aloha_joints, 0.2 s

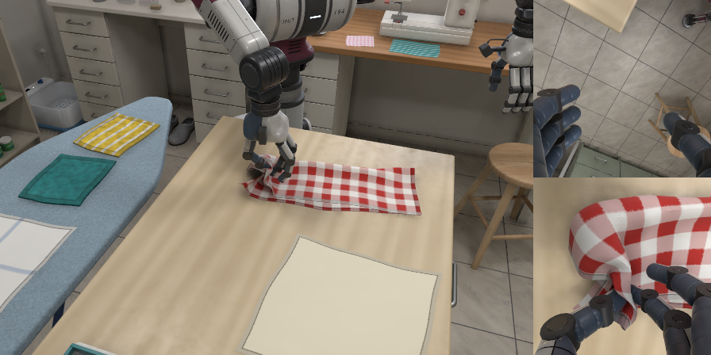R joints 151 30 14 95 140 52 142, 589 -335 51, 1 3 -100, 56 83 3, 0, tips 0 -5 140, 23 33 147, 0 10 149, -23 33 147. L joints 119 24 81 55 -77 -97 10, 706 215 153, 0 0 -100, -93 36 0, 83, tips 0 51 145, 23 -50 147, 0 -50 146, -23 -50 146. Torso joints 150. Camera 1321 -705 660, -71 35 -61, 45 89 0
[2.082, 0.412, 1.422, 0.956, -1.337, -1.695, 0.171, 0.66, 0.000, 0.051, 0.145, 0.023, -0.050, 0.147, 0.000, -0.050, 0.146, -0.023, -0.050, 0.146, 2.642, 0.527, 0.246, 1.658, 2.450, 0.902, 2.470, 0.00, 0.000, -0.005, 0.140, 0.023, 0.033, 0.147, 0.000, 0.010, 0.149, -0.023, 0.033, 0.147, 0.150]

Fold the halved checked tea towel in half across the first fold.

[2.082, 0.411, 1.422, 0.955, -1.337, -1.695, 0.171, 0.66, 0.000, 0.051, 0.145, 0.023, -0.050, 0.147, 0.000, -0.050, 0.147, -0.023, -0.050, 0.146, 2.640, 0.526, 0.238, 1.654, 2.444, 0.908, 2.467, 0.00, 0.000, 0.009, 0.132, 0.023, 0.033, 0.147, 0.000, -0.010, 0.140, -0.023, 0.033, 0.147, 0.150]
